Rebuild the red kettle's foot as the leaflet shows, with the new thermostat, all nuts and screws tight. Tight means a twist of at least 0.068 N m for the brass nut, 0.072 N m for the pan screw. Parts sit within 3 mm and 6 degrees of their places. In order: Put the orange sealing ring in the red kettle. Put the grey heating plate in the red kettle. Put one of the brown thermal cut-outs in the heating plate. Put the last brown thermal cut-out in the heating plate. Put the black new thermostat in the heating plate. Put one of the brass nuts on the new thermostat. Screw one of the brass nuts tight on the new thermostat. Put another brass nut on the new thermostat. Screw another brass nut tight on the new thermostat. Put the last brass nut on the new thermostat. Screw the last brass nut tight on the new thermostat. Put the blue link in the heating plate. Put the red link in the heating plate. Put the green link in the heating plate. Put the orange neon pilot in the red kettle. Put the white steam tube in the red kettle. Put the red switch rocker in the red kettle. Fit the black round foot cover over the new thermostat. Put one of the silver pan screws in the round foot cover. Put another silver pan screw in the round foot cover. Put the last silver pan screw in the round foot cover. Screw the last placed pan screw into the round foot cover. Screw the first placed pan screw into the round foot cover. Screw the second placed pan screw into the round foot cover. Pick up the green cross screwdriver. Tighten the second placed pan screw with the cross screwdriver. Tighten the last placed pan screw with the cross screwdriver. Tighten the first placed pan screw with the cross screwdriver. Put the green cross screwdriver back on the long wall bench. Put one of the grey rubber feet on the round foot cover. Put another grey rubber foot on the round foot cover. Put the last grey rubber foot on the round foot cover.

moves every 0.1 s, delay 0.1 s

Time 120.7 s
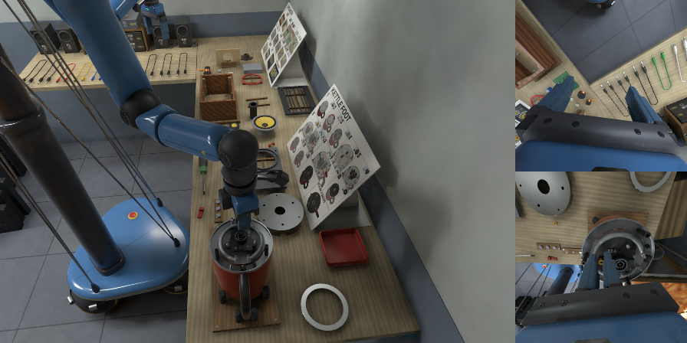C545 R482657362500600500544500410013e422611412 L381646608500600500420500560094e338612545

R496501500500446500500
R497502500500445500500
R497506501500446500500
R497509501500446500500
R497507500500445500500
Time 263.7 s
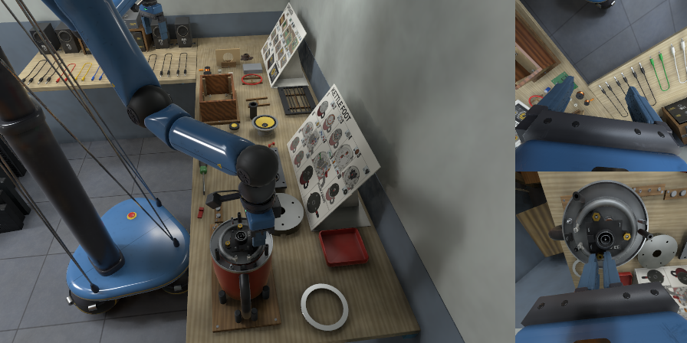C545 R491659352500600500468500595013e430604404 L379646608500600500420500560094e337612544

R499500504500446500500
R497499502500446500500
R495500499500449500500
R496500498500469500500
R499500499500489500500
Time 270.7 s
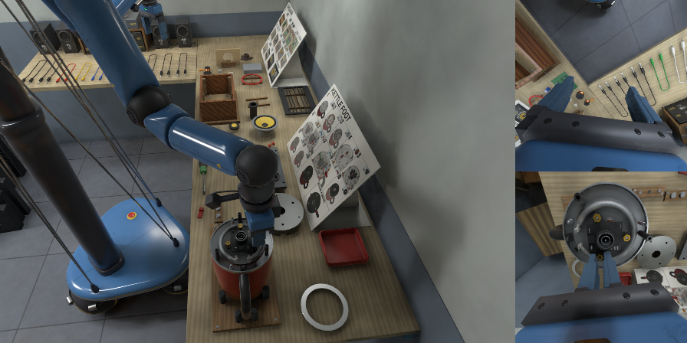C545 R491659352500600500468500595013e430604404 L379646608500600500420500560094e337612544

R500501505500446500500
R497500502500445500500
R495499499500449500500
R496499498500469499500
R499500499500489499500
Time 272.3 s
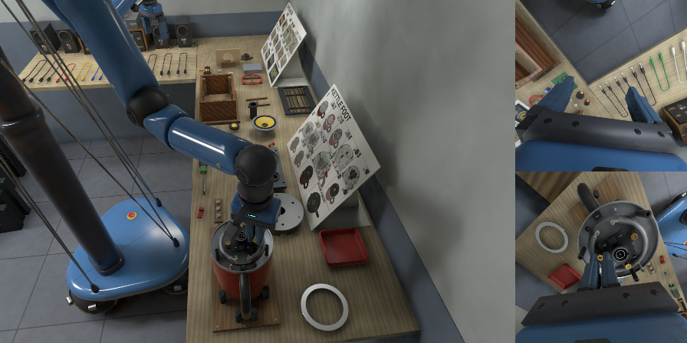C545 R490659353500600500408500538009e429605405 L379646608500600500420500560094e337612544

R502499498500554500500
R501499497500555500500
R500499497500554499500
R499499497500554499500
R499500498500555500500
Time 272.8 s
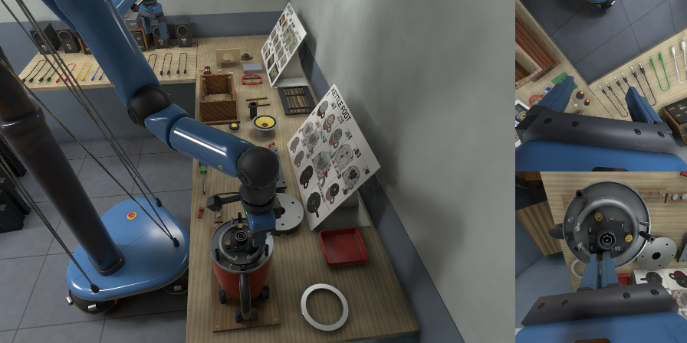C545 R491659351500600500485500599009e431604403 L379646608500600500420500560094e337612544

R499500498500555500500
R498500498500551500514
R498500499500531500504
hold
hold
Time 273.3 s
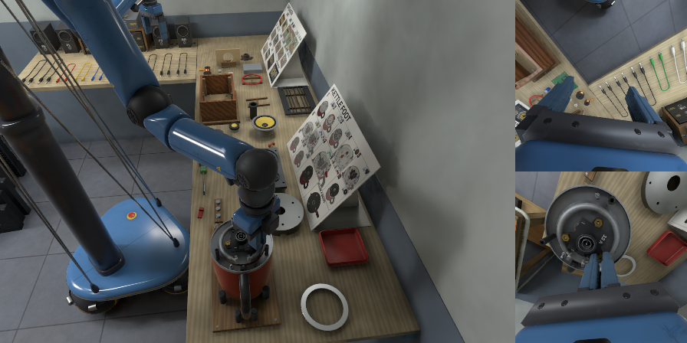C545 R491660350500600499568500573010e431603403 L379646608500600500420500560094e337612544

R499500500500500500500
hold
R500499500501496500500
R500497501500477500500
R501495502500456500500
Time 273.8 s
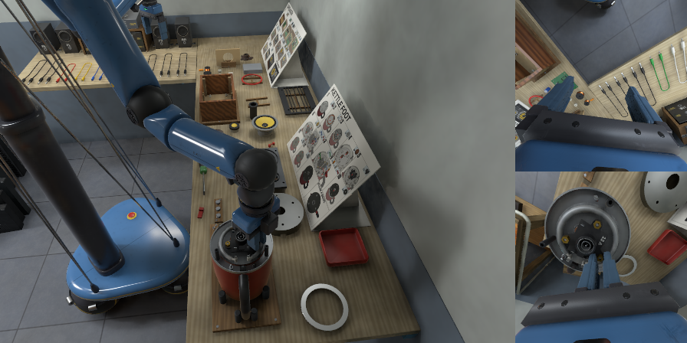C545 R491659350500600500567500574013e430603403 L379646608500600500420500560094e337612544

R500497503500447500500
R500499503500446500500
R501502504500446500500
R502504504500445500500
R501503505500445500500
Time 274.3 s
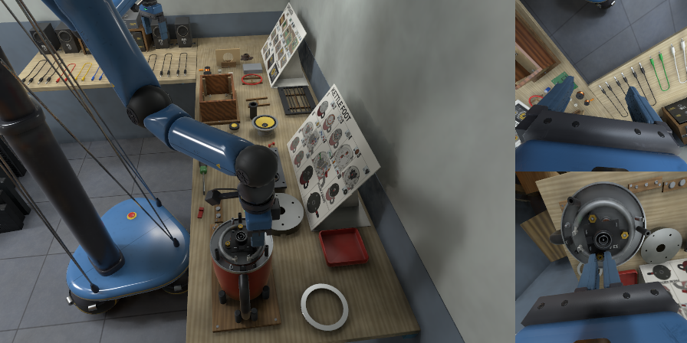C545 R491659352500600500479500598013e430604404 L379646608500600500420500560094e337612544

R500501505500446500500
R497500503500446500500
R495500499500449500500
R496499498500468500500
hold
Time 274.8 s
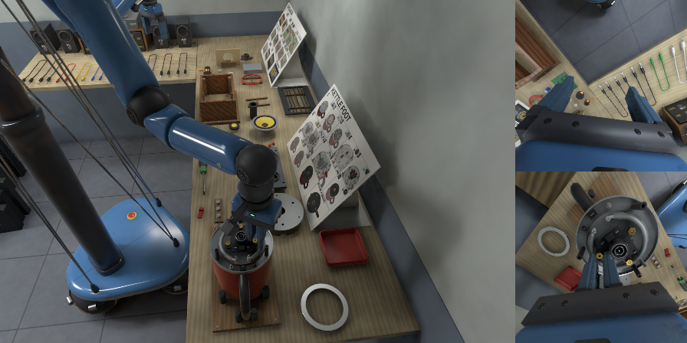C545 R490660353500600500405500532013e429605405 L379646608500600500420500560094e337612544

hold
hold
R500500499
R500500499500500500487
hold
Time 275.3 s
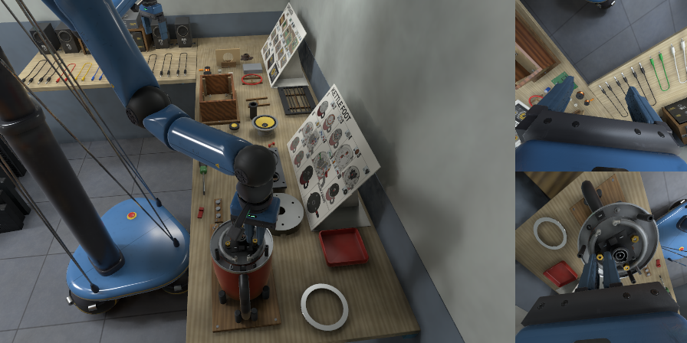C545 R490659353500600500403500524013e429605405 L379646608500600500420500560094e337612544

hold
R500500500
R500500500500503500500
R501500499500519500500
R502500499500536500500
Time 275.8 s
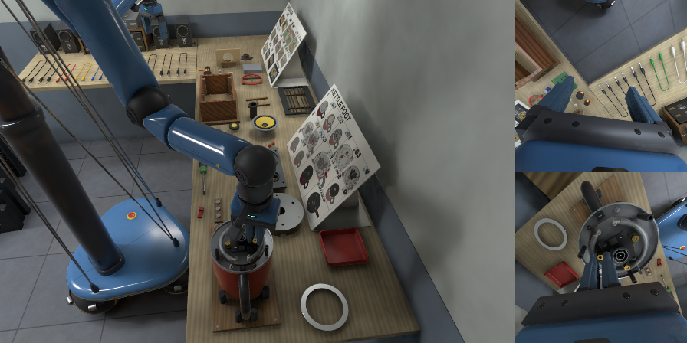C545 R490659353500600500404500529010e429605404 L379646608500600500420500560094e337612544

R502500499500543500500
R502500498500545500500
R501500498500545500500
R501500498500545500500
R500500498500545500500
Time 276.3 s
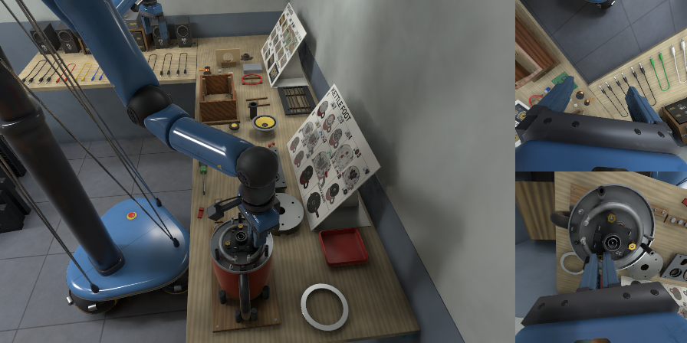C545 R491659352500600500457500590010e430604404 L379646608500600500420500560094e337612544

R500500498500541500514
R499500499500525500503
R499499500
R499497501500495500500
R499496501500484500500
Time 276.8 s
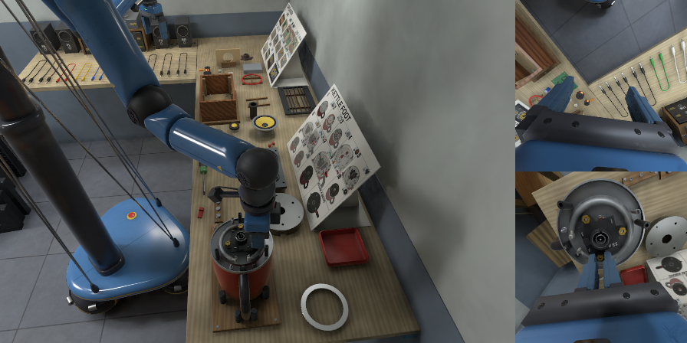C545 R491659351500600500503500600013e431603403 L379646608500600500420500560094e337612544

R500499502500467500500
R501503503500453500500
R501503504500447500500
R500501505499446500500
R497499502499445500500
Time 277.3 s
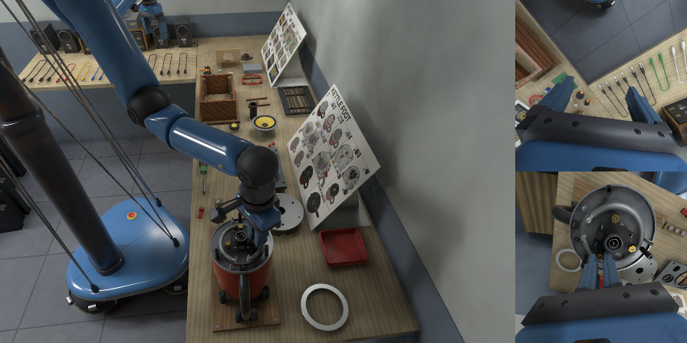C545 R491660353500600500432500574013e430604404 L379646608500600500420500560094e337612544

R495499499500449500500
R496500498500469500500
R499500499
R500500500500499500500
hold
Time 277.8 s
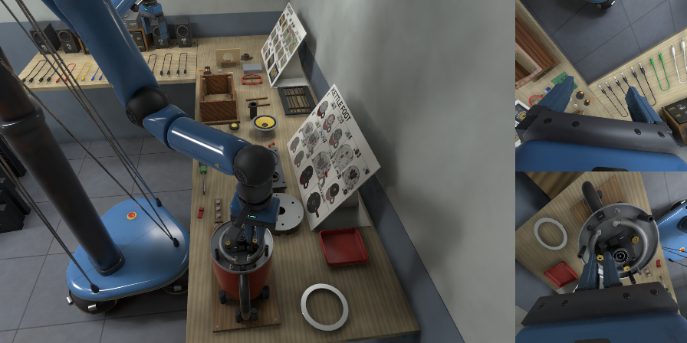C545 R490660353500600500403500523013e429605405 L379646608500600500420500560094e337612544

R500500500500500500487
hold
hold
hold
R500499500500504500500
R501499499500523500500
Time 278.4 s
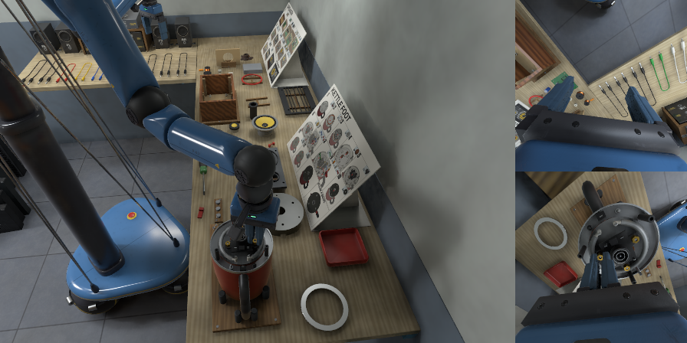C545 R490660353500600500403500523009e429605405 L379646608500600500420500560094e337612544

R502499499500544500500
R502499498500553500500
R502499498500554500500
R501499497500554500500
R500499497500554500500
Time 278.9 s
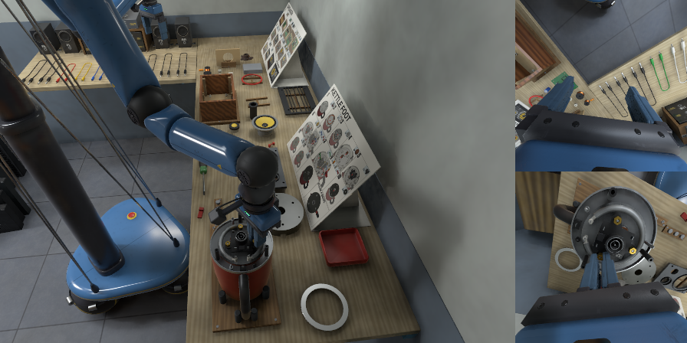C545 R491660352500600500446500584009e430604404 L379646608500600500420500560094e337612544

R500499497500555500500
R499499497500555500500
R498499498500554500500
R498499498500551500515
R498500499500531500504
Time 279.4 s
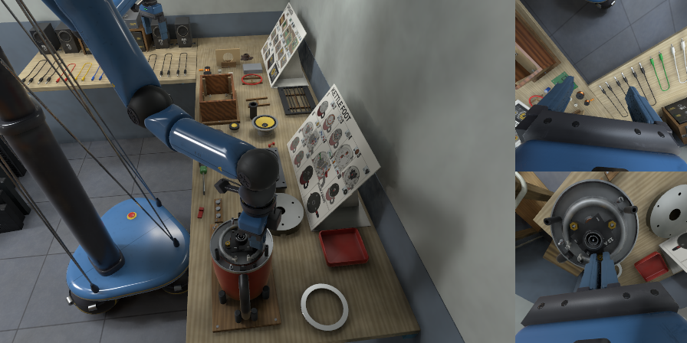C545 R491660350500600500546500589009e431603403 L379646608500600500420500560094e337612544

R499499500500510500500
R499499501500502500500
R500499500500496500500
R500498501500476500500
R500496502500456500500
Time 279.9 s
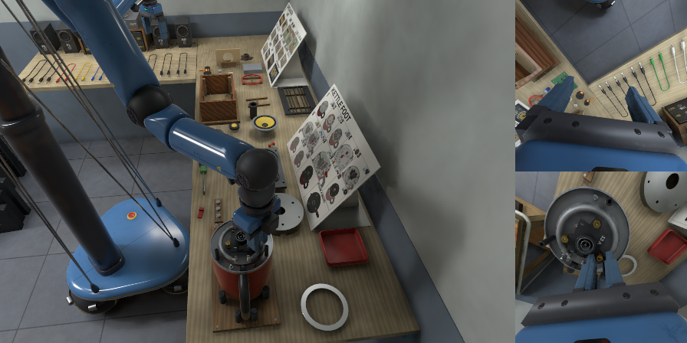C545 R491659350500600500567500574013e431603403 L379646608500600500420500560094e337612544

R500497503500447500500
R500499503500446500500
R501502503500446500500
R502504504500446500500
R501503505500445500500
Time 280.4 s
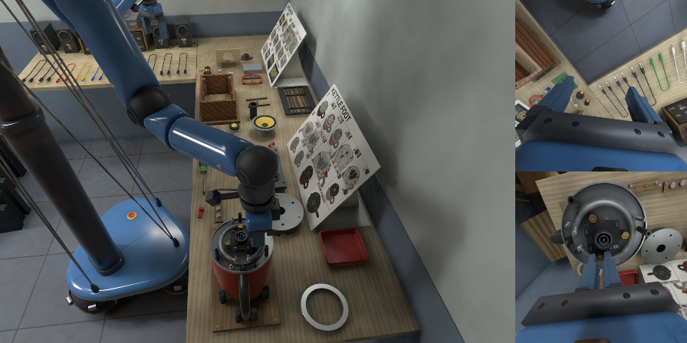C545 R491659352500600500479500598013e430604403 L379646608500600500420500560094e337612544

R499501504500445500500
R497499501500446500500
R496499499500449500500
R497500499500469500500
R498500499500490500500
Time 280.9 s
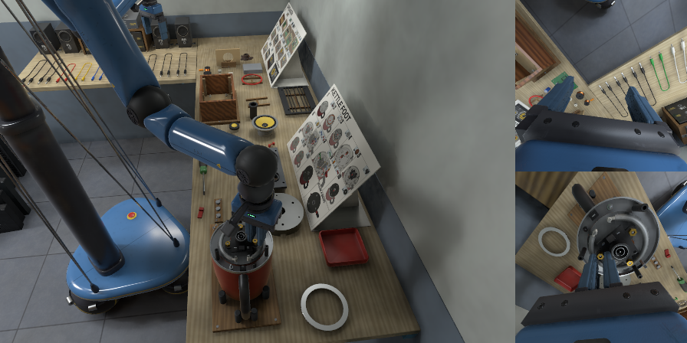C545 R490660353500600500405500532013e430604404 L379646608500600500420500560094e337612544

hold
R500500500
R500500500500500500487
hold
R500499500
hold
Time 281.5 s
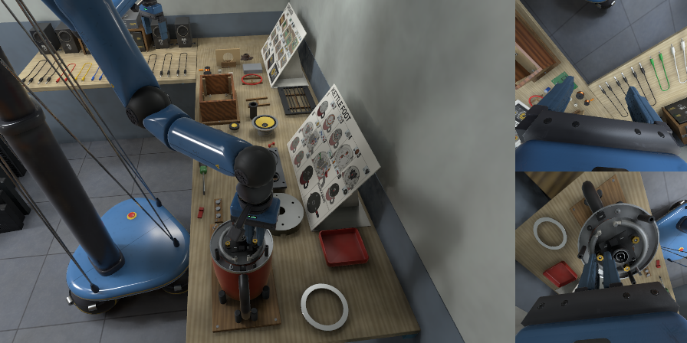C545 R490660353500600500403500523013e429605404 L379646608500600500420500560094e337612544

hold
hold
R500499500500504500500
R501499500500523500500
R502499499500544500500
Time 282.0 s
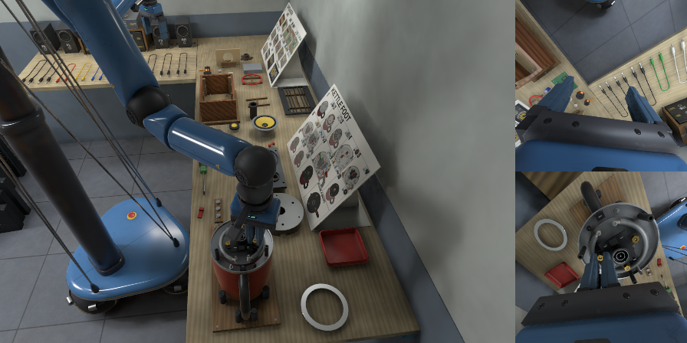C545 R490660353500600500405500530009e429605404 L379646608500600500420500560094e337612544

R503499498500553500500
R502499498500554500500
R502499497500554500500
R501499497500554500500
R500500497500555500500
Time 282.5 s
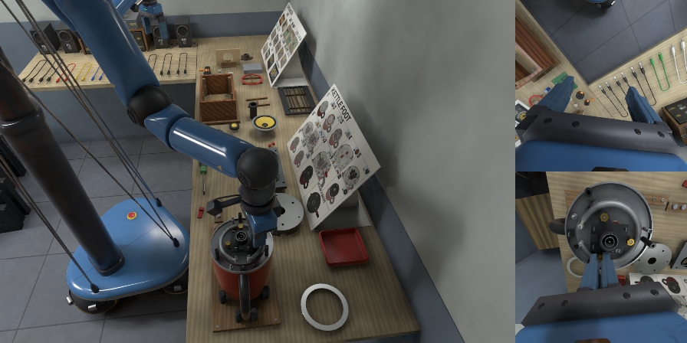C545 R491660351500600500475500597009e431604403 L379646608500600500420500560094e337612544

R499499497500555500500
R499500497500554500500
R498500498500550500515
R499500499500531500504
R499500500500511500500
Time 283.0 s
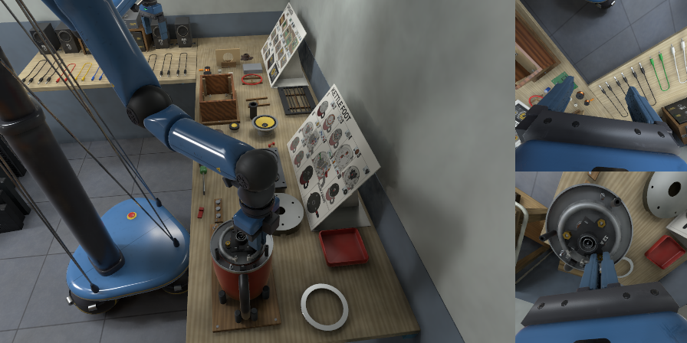C545 R491660350500600500566500575009e431603403 L379646608500600500420500560094e337612544

hold
hold
hold
R500499500500496500500
R500497501500477500500
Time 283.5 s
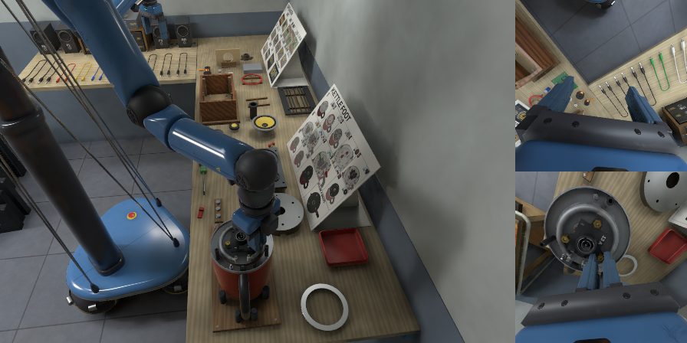C545 R491660350500600500568500573013e431603403 L379646608500600500420500560094e337612544

R500495502500456500500
R500496503500447500500
R501499503500446500500
R501502503500446500500
R501504504500445500500
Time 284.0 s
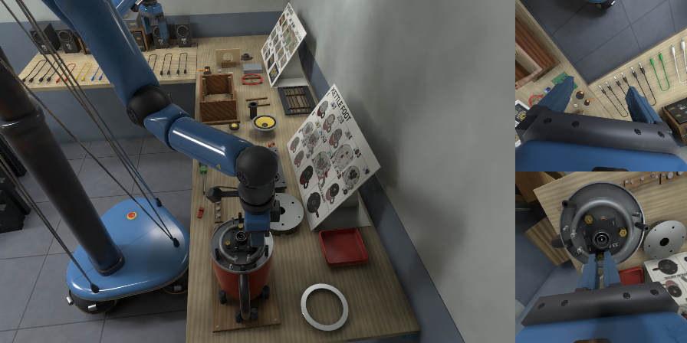C545 R491659351500600500489500599013e430603403 L379646608500600500420500560094e337612544

R501503505499445500500
R500501504499446500500
R497500502500446500500
R495500499500449500500
R497500498500469500500
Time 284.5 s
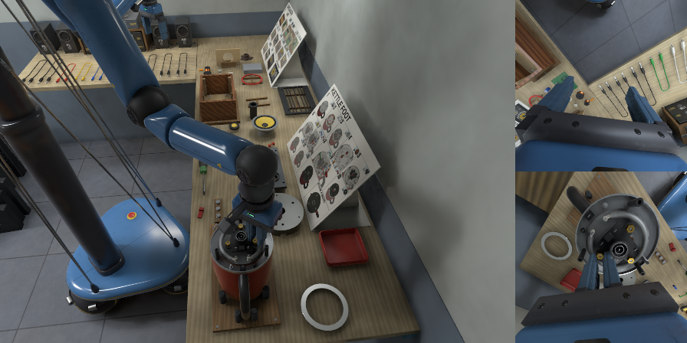C545 R491660353500600500409500541013e430604405 L379646608500600500420500560094e337612544

R499500499500489500500
hold
hold
R500499500500501500487
hold
hold
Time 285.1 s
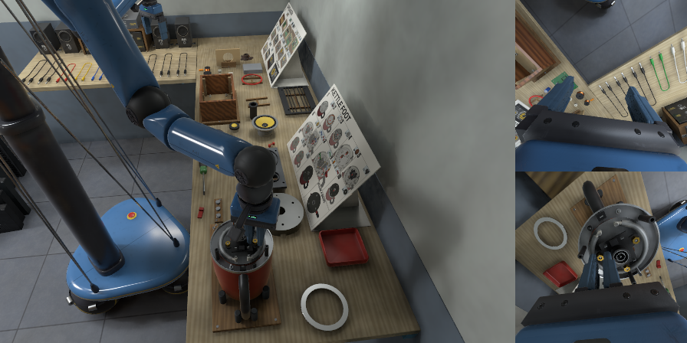C545 R490660353500600500403500523013e429605405 L379646608500600500420500560094e337612544

hold
hold
hold
R500500500500504500500
R501500499500523500500
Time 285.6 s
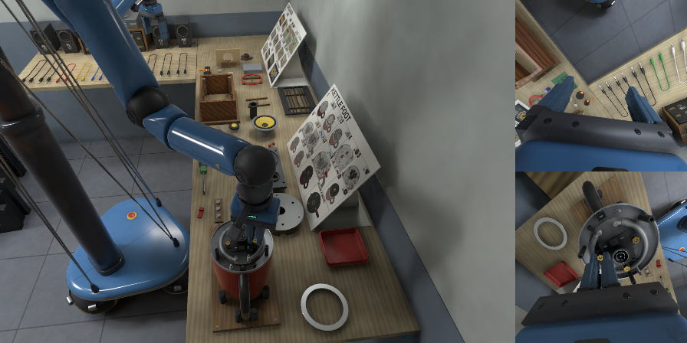C545 R490660353500600500403500524009e429605405 L379646608500600500420500560094e337612544

R502500499500544500500
R502500498500553500500
R502500498500554500500
R501500497500554500500
R501500497500555500500
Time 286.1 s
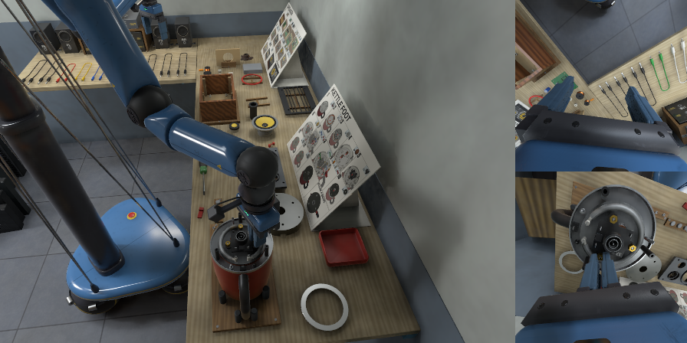C545 R491660352500600500455500589009e430604404 L379646608500600500420500560094e337612544

R500500497500555500500
R499500497500554500500
R499500497500554500500
R498500498500551500514
R499500499500532499504
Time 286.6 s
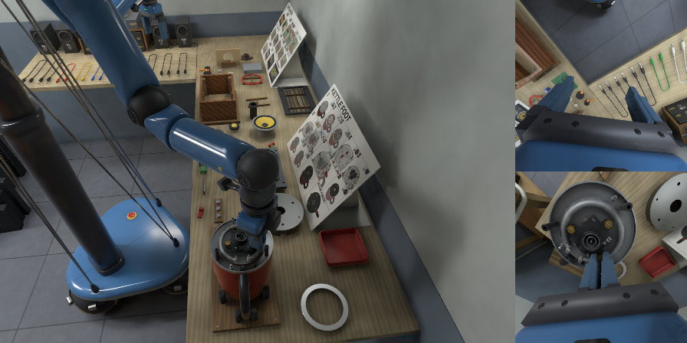C545 R491660350500600500554500584009e431603403 L379646608500600500420500560094e337612544

hold
hold
R500500500500500500500
hold
R500499500500496500500
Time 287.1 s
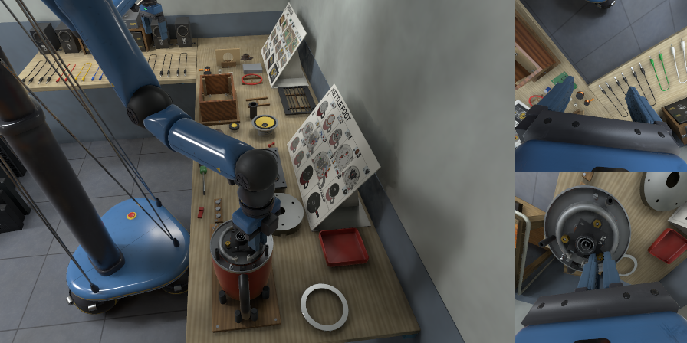C545 R491660350500600500569500572013e431603403 L379646608500600500420500560094e337612544

R500497501500477500500
R500495503500456500500
R500496503500447500500
R500499503500446500500
R501502503500445500500
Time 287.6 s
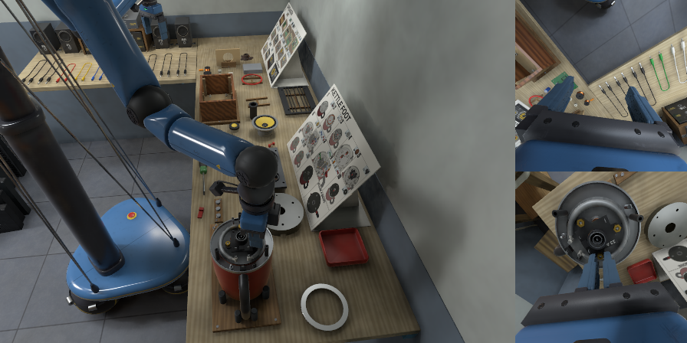C545 R491658351500600500510500599013e430604403 L379646608500600500420500560094e337612544

R501504504500445500500
R501503504500446500500
R500501504499446500500
R497500502499446500500
R495500499500449500500
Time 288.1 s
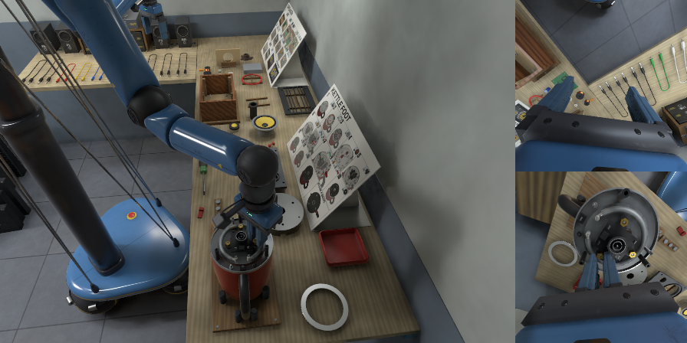C545 R491660353500600500419500558013e430604404 L379646608500600500420500560094e337612544

R496500498500469500500
R499500499500489500500
hold
hold
hold
R500499501500501500487
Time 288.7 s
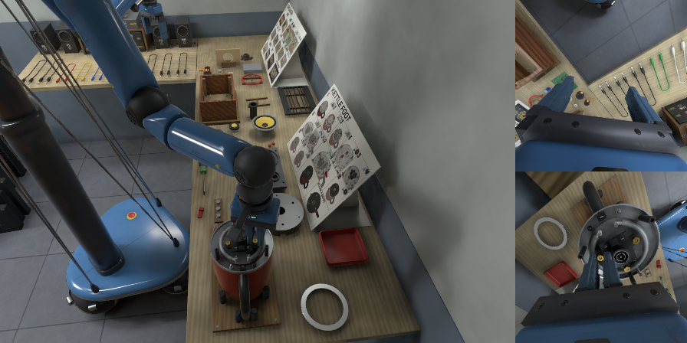C545 R490660353500600500403500523013e429605404 L379646608500600500420500560094e337612544

hold
hold
hold
hold
hold
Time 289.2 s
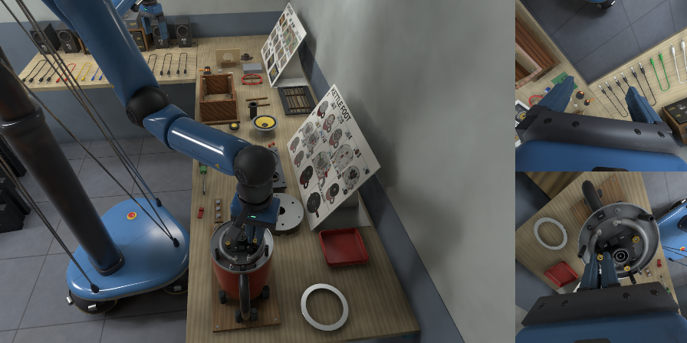C545 R490660353500600500403500524009e429605405 L379646608500600500420500560094e337612544

R500500499500503500500
R501500499500523500500
R502500498500544500500
R502500498500553500500
R502500497500554500500
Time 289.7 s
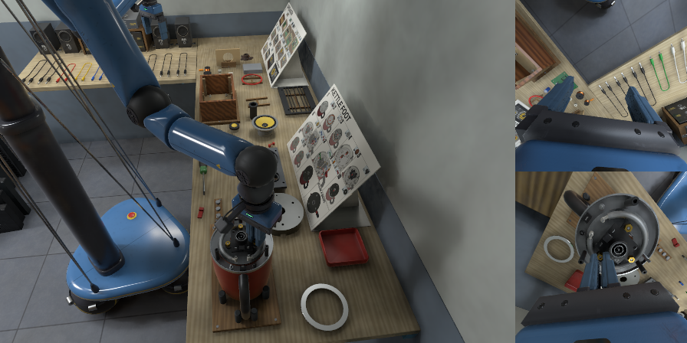C545 R491660352500600500423500564009e430604404 L379646608500600500420500560094e337612544

R501500497500554500500
R500500497500555500500
R500500497500555500500
R499500497500554500500
R498500498501554500500
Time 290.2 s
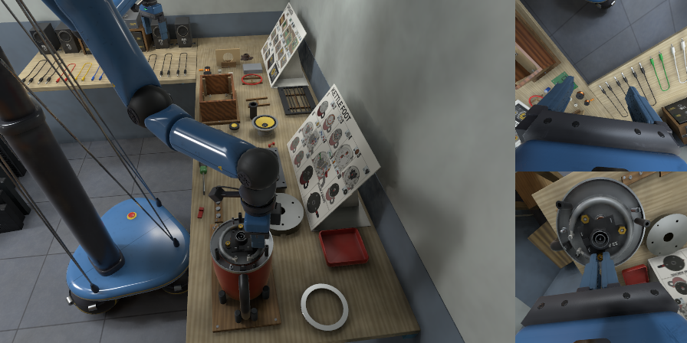C545 R492660351500600499517500599009e431603403 L379646608500600500420500560094e337612544

R498500498501551500515
R498500499500531500504
R499500500500510500500
R500500500500502500500
hold
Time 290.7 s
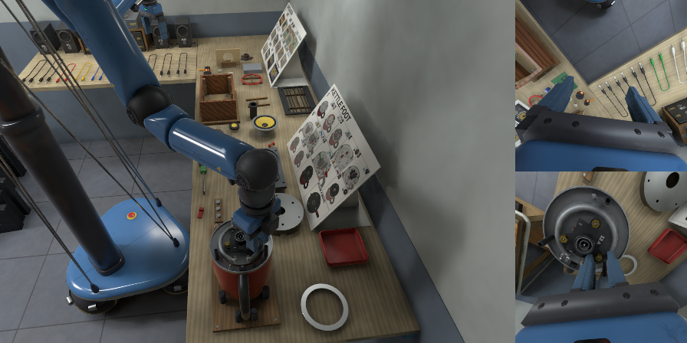C545 R491660350500600500569500572018e431603403 L379646608500600500420500560094e337612544

hold
R500499500500496500500
R500496501500476500500
R500494503500456500500
R500496504500447500500
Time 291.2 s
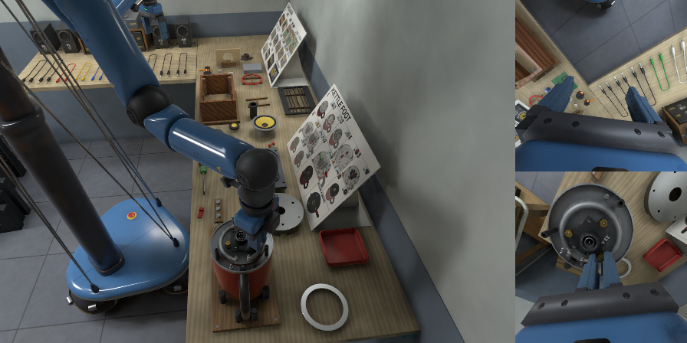C545 R491659350500600500549500587013e431603403 L379646608500600500420500560094e337612544

R500499503500446500500
R501503503500446500500
R502505503500445500500
R501504504500445500500
R500501505500445500500
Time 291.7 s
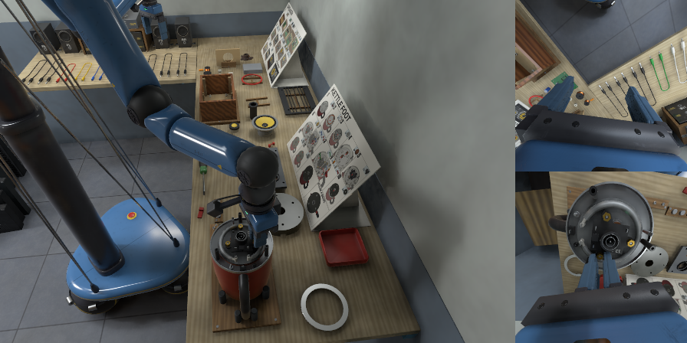C545 R491660352500600500449500586013e430604404 L379646608500600500420500560094e337612544

R497499502500446500500
R495499499500450500500
R496500498500469500500
R499500499500489500500
hold
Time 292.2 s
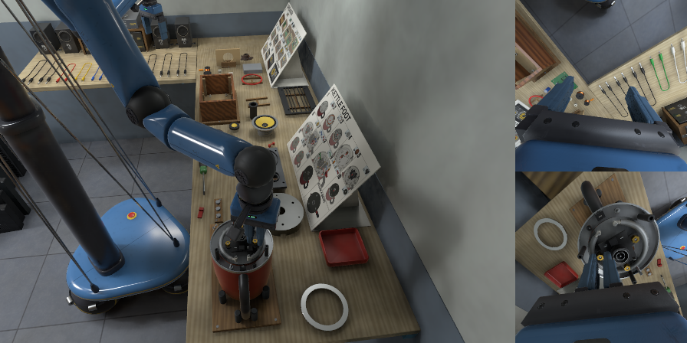C545 R490660353500600500403500524013e429605404 L379646608500600500420500560094e337612544

hold
R500500500499501500487
hold
R500499501500500500500
hold
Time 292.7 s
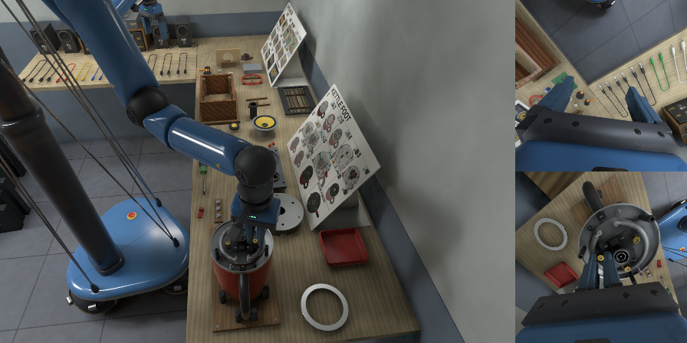C545 R490660353500600500403500524013e429605405 L379646608500600500420500560094e337612544

R500500500
hold
R500500499500504500500
R501500499500523500500
R502500498500544500500
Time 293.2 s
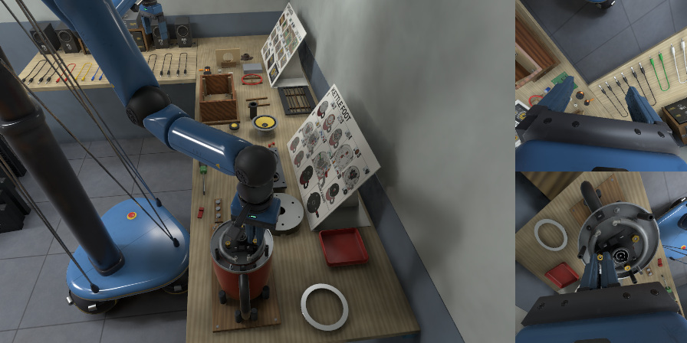C545 R490660353500600500405500531009e429605405 L379646608500600500420500560094e337612544

R502500498500553500500
R502500497500554500500
R501500497500554500500
R500500497500554499500
R500500497500554499500
